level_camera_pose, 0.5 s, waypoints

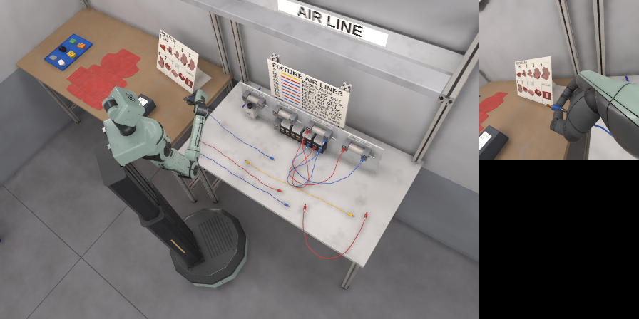R -568 1708 1465, -69 59 41, 51 1 86, 1, tips 23 40 128, 25 67 131, 8 54 76, -14 52 68. Base. Camera 1925, -13 86 50, 99 15 0
R358927616431559541551501586001t500500500i500500500m500500500r500500500 B500500500

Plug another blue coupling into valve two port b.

R356925618431559541551500586000t501505498i501496498m500499501
